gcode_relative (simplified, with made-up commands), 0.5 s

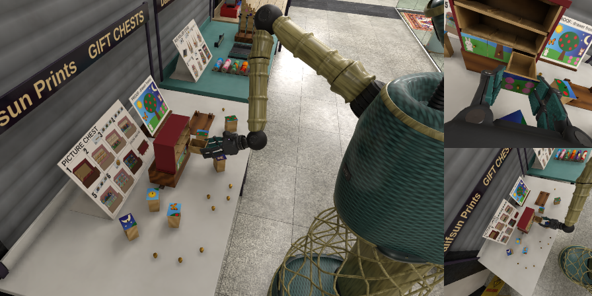R 645 -341 111, 88 -20 -43, -22 -97 0, 58. Base. Camera 621 647 987, -3 -75 -66, -100 0 5

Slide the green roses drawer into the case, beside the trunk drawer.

G91 G1 X6.6 Y-3.2 Z-1.6 A-0.6 B-0.1 C0.0 S48.9
